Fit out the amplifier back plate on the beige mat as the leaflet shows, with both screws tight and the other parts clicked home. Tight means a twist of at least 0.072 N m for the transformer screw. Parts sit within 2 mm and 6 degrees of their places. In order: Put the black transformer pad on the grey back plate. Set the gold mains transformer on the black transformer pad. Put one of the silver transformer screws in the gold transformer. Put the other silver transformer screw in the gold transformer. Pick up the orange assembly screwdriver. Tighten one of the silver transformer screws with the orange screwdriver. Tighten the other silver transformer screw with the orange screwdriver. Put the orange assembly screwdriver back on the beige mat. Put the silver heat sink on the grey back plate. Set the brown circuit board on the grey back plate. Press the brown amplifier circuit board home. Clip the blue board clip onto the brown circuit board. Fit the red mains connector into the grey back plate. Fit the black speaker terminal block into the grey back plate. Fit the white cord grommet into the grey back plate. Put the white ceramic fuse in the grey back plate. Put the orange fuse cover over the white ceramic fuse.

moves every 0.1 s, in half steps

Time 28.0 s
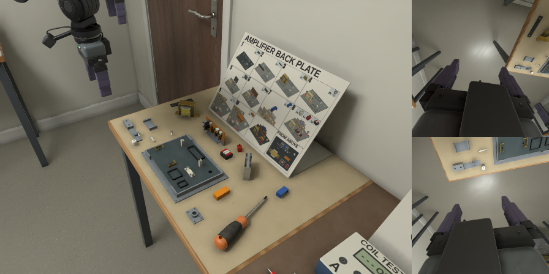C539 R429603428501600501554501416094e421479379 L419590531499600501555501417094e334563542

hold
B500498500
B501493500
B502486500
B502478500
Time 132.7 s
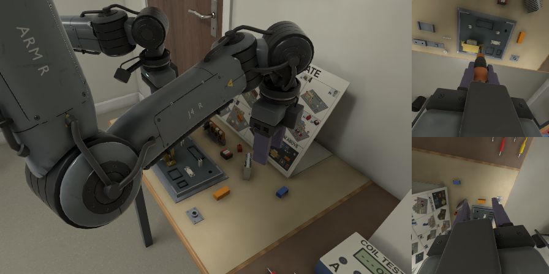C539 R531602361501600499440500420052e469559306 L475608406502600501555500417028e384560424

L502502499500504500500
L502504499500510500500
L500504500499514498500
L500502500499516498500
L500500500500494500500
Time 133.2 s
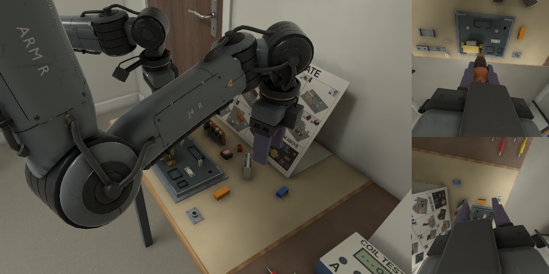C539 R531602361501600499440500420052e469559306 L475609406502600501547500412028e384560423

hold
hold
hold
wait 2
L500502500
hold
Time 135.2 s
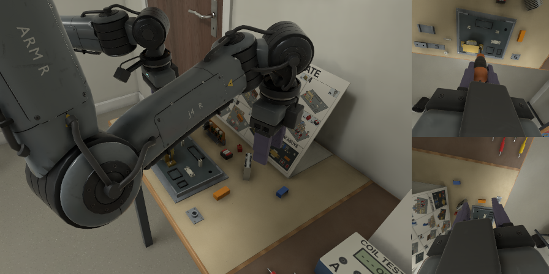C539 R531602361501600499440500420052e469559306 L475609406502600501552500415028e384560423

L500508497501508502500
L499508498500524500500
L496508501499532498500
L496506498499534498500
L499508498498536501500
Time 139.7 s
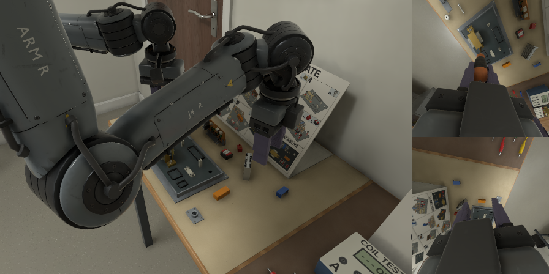C539 R531602361501600499440500420052e469559306 L477606406498600499600502493028e391560428

L500500500500410500500
L500500500500410500500
L502500499501412502500
L503500500501412502500
L500500500500410500500
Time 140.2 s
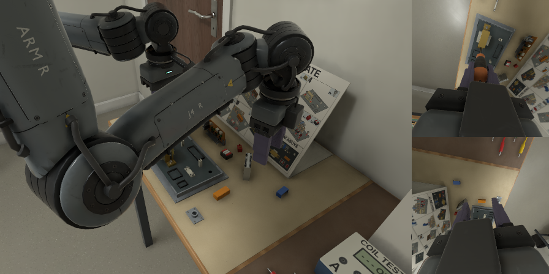C539 R531602361501600499440500420052e469559306 L477606407499600498569502572028e396559432

L498500501500416500500
L498500501500450500500
L503500500501484502500
hold
hold
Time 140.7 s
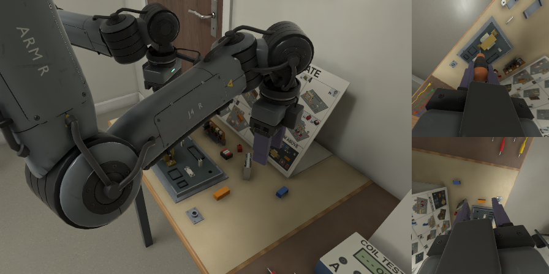C539 R531602361501600499440500420052e469559306 L477607407499600498535502594028e399558434

hold
R500502500 L500500500
Re491488508 Le491488487
Re483476515 Le488478474
Re480472517 L497502500500500497500e486472469
Re482472516 Le489474470
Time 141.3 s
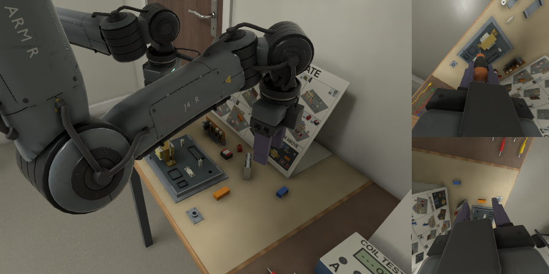C539 R531602361501600499440500420052e467554309 L477607407500600498535502593028e397554429

R500500500e485476516 L499500498500500500500e492476473
Re488482511 L502498499e496482480
Le496490490
hold
L500498500
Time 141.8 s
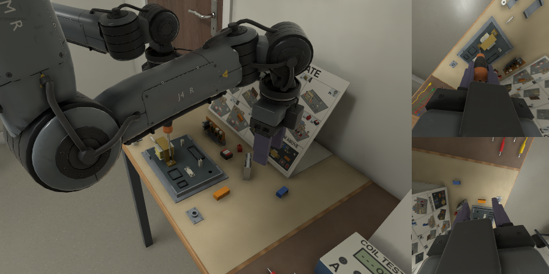C539 R531602361501600499440500420052e464550312 L477607407500600498535502594028e395550424

hold
hold
hold
hold
L497500500
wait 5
L500500500
hold
hold
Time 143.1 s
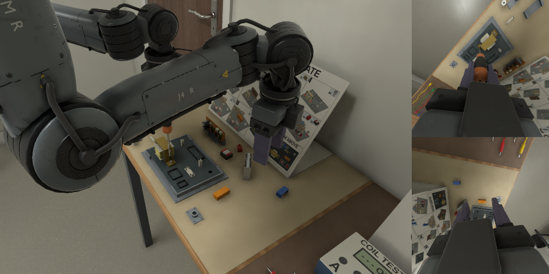C539 R531602361501600499440500420052e464550312 L476607407500600498535502593028e395551425

hold
L500502500
hold
L499502498
L500502500
L500502500
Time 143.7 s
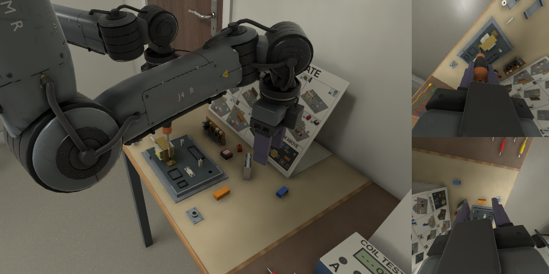C539 R531602361501600499440500420052e464550312 L476607407500600498535502593028e395551424

L500502500
L500502500
L500502500
L502504499
hold
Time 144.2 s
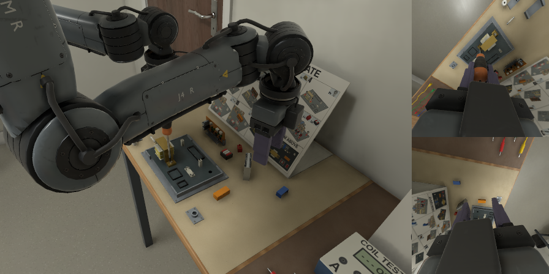C539 R531602361501600499440500420052e464550312 L476608407500600498535502593028e395551423

L500502500
L498504501
hold
hold
L500502500
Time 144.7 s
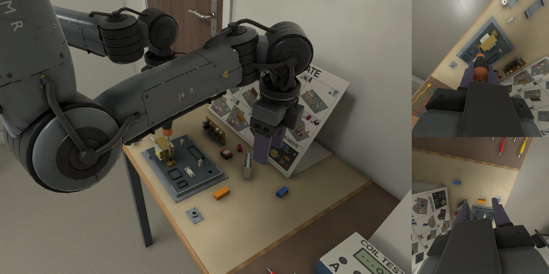C539 R531602361501600499440500420052e464550312 L476609407500600498535501594028e394551422

hold
hold
hold
hold
L500500500
hold
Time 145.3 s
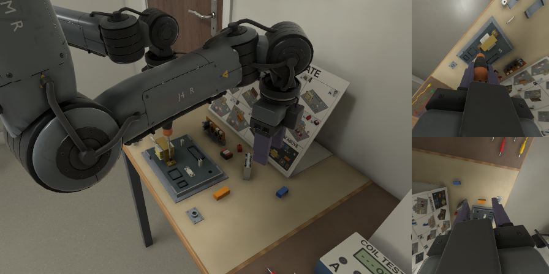C539 R531602361501600499440500420052e464550312 L476609407500600498535502593028e395551422

hold
hold
hold
hold
L502496499501500502500
L505494496504500505500
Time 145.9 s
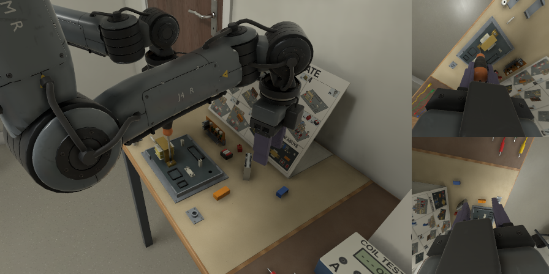C539 R531602361501600499440500420052e464550311 L476608407499600499535501594028e395551423

L505494496505500506500
L503496497504500505500
L500498500
hold
hold
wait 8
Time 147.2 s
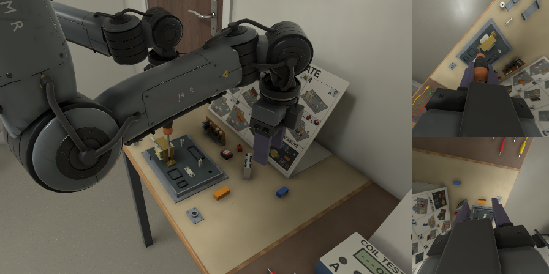C539 R531602361501600499440500420052e464550311 L477608406496600501535500594028e399550426

hold
hold
L502500499
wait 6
L500502500
L500504500
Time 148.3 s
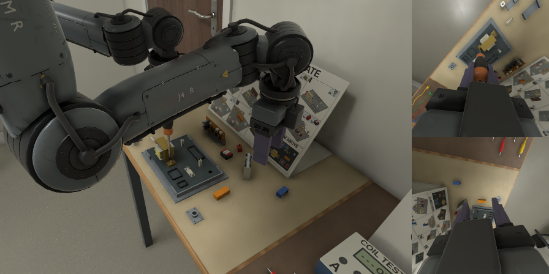C539 R531602361501600499440500420052e464550311 L477608406496600501535500594028e399550426

L500504500
hold
hold
hold
hold
L500500500
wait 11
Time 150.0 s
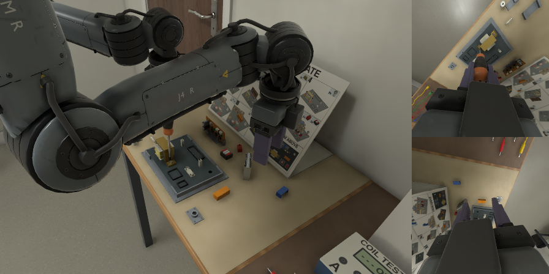C539 R531602361501600499440500420052e464550311 L477608406496600501535500594028e399550426

L500502500
hold
L500504500500502500500
L500504500500508500500
L500504500500514500500
L500502500500514500500
L498502501499516498500
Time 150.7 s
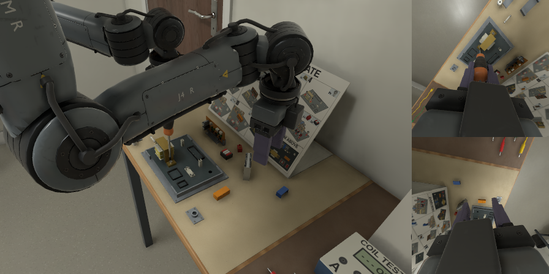C539 R531602361501600499440500420052e464550312 L478608406496600502542500591028e399550426

L497502500500516497500
L499504498502516499500
L501504502500516500500
L501502502500516500500
L500502500502516499500
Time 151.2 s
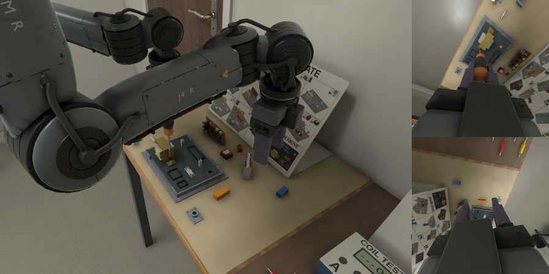C539 R531602361501600499440500420052e464550312 L477608406496600502556501583028e398550426

L500502500502516499500
L501502504499516498500
L501502504499516498500
L500504500502516499500
L500504500502516499500
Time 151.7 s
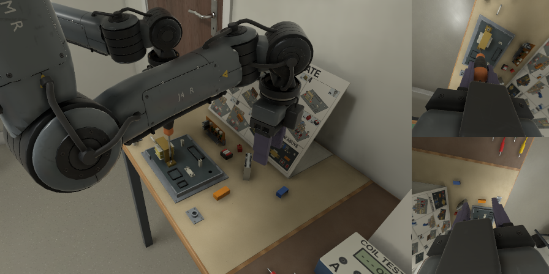C539 R531602361501600499440500420052e464550312 L477608406497600502568501573028e396550426

L501502502502516499500
L500502503500516497500
L500502503500516497500
L500504500500516500500
L501504502500516500500
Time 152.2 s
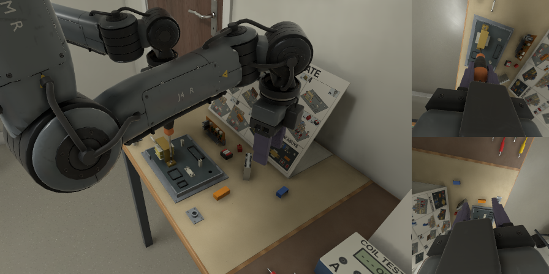C539 R531602361501600499440500420052e464550312 L478608406498600503579500562028e395550426

L501502502500516500500
L500502500502514499500
L500504500502516499500
L500502500502516499500
L500502500502516499500
